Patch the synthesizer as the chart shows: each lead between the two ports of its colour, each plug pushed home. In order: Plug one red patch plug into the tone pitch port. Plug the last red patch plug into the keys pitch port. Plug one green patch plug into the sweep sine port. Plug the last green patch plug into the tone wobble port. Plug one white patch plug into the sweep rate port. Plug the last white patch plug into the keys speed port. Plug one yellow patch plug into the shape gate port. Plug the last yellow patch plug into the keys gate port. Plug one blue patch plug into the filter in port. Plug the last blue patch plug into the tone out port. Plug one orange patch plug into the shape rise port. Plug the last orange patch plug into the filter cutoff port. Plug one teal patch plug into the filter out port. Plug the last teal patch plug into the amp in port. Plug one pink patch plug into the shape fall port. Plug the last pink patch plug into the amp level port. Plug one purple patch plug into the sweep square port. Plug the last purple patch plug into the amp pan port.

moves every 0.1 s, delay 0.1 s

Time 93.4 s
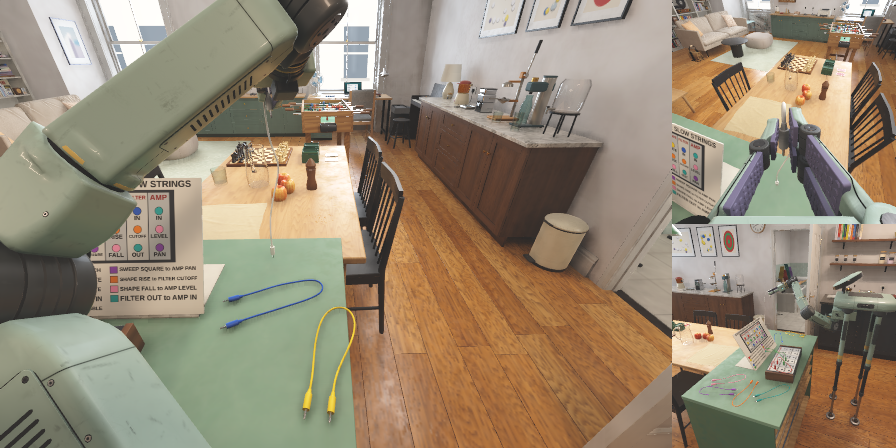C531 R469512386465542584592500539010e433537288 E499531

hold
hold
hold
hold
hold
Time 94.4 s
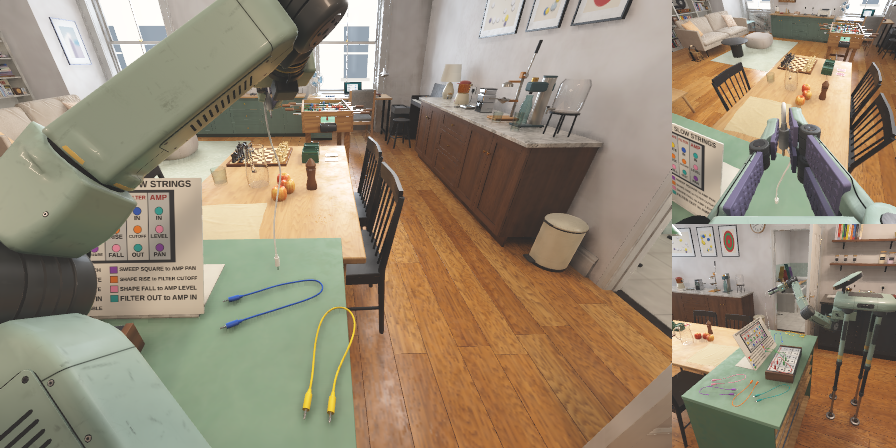C531 R469512386465542584592500539010e433537288 E499531

hold
hold
hold
hold
hold
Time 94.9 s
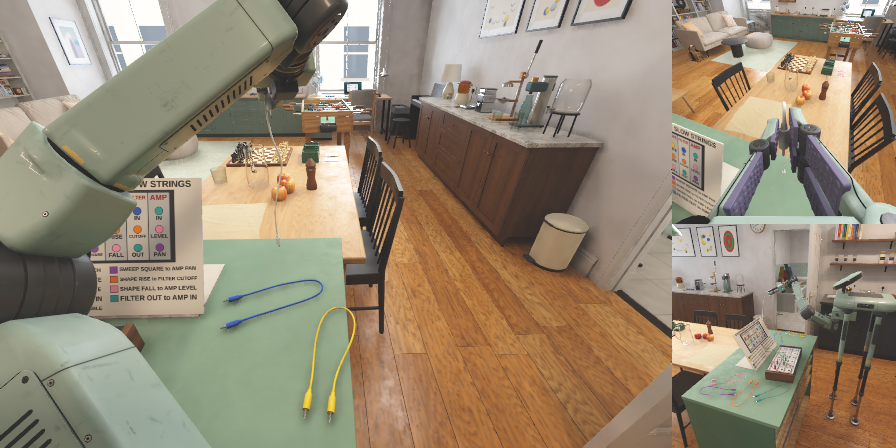C531 R469512386465542584592500539010e433537288 E499531

hold
hold
hold
hold
R499500493
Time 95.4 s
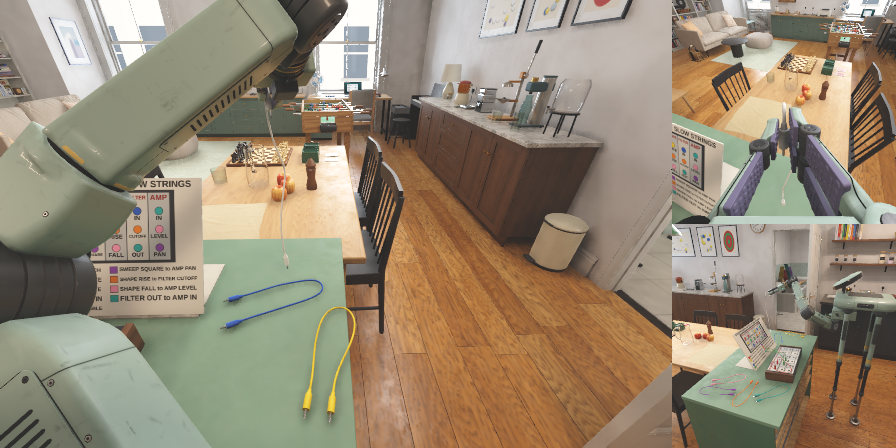C531 R469512386465542584592500539010e433537288 E499531

R498500485
R496500474500499499500
R494500464
R492500453499498500500
R491500447498498500500
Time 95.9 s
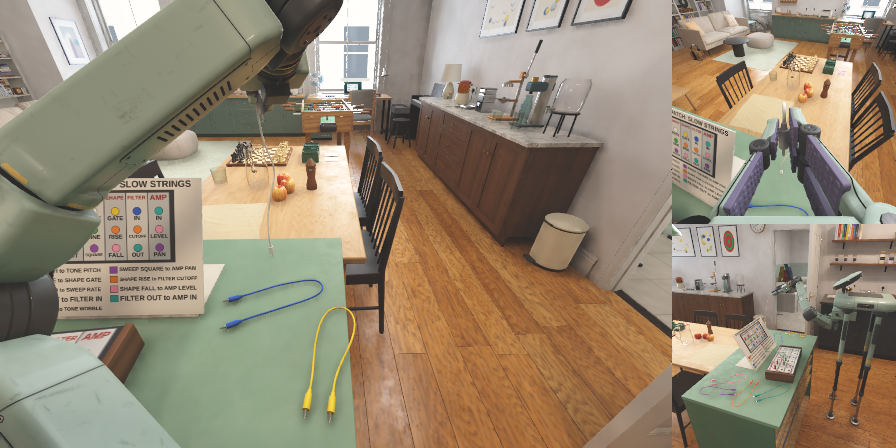C531 R467512373464542583592500540010e429538282 E499531

R491501444e485507474
R491502444498498499500e486503466
R491503443e488499457
R491504442e488502457
R491506444498500500500e489506457
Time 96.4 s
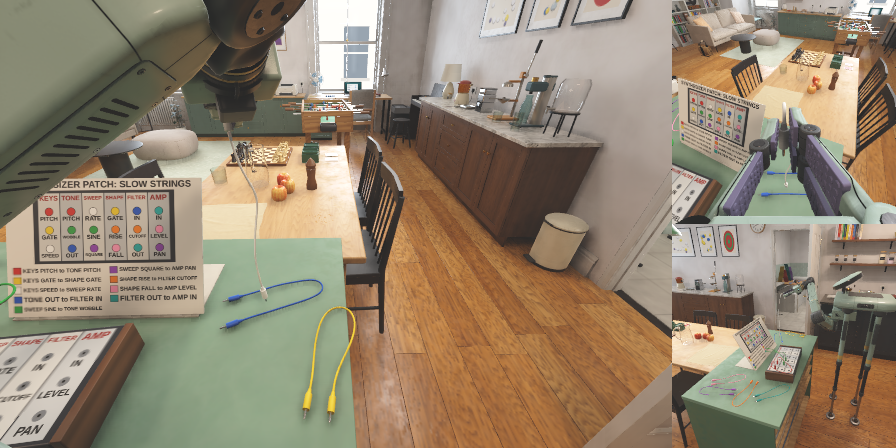C531 R462513343462543582591500542010e421540264 E499531

R490509447e492505446
R489514448498500499500e495509436
R486519451e494519444
R482526462499499499500e488534475
R475532473498497499500e484544495
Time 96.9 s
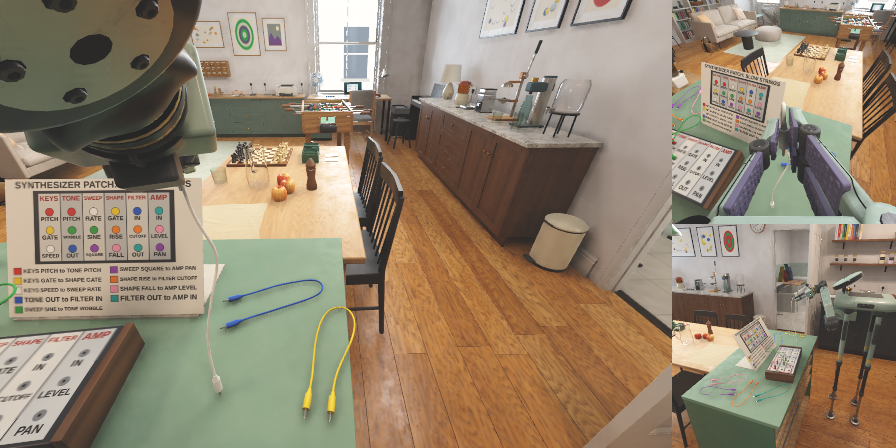C530 R456520316462544582591500542010e415547237 E499531

R468534486498496500500e487545492
R461532495499495500500e494541476
R454528501500494500500e501535458
R449522505500494500500e507526451
R447519505500494500500e507524465
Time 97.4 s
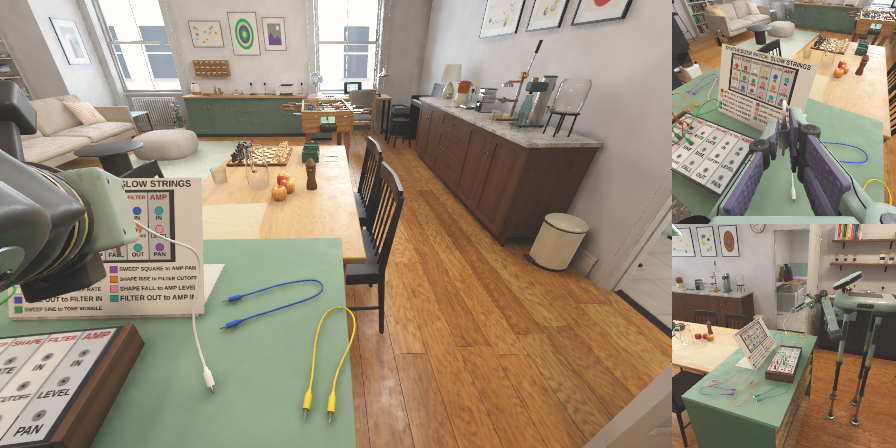C531 R436536312456545578587500549010e411569225 E499531

R447518504501494501500e503531480
R446520504501494501500
R447521502501494501500
R446521501501494501500
R445520502502494501500
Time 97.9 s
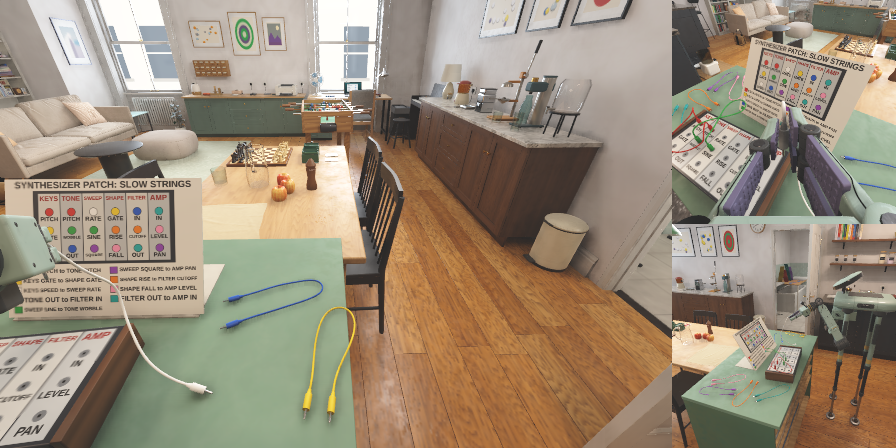C531 R408547314448544573581500558010e413584214 E499531

R446520503501494501500
R448522502500493501500
R452528502500493500500
R458534502500494500500
R464541502499494500500
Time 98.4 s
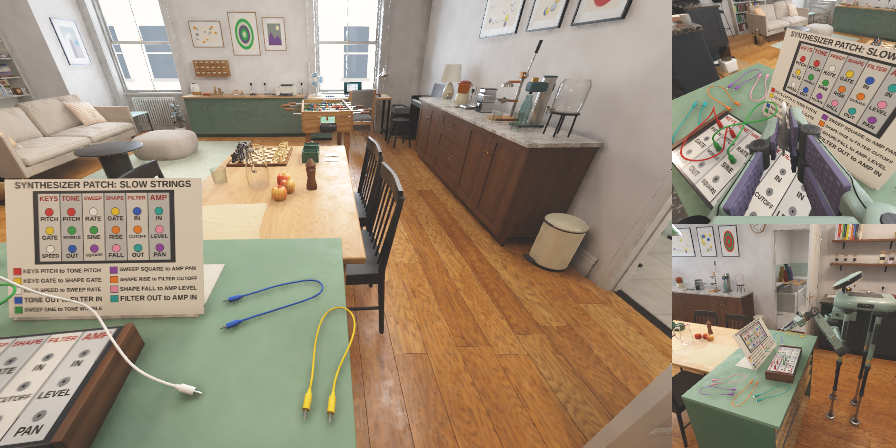C531 R381560315440543567575500567010e415598213 E499531

R468545502499494499500
R469546502499495499500
R467546503499497499500
R466539504
R466532505500499500500
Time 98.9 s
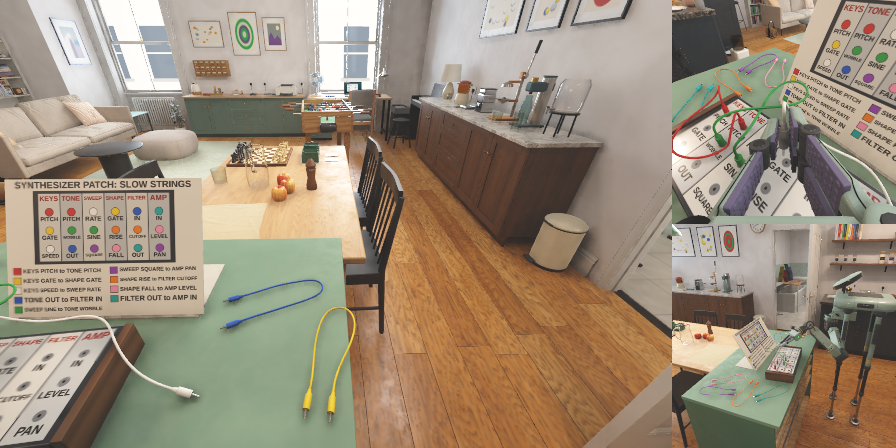C531 R363583316436545562569500572010e419614213 E499531

R468524505
R472516505
R479509504e498498503
R487505503
R494502501
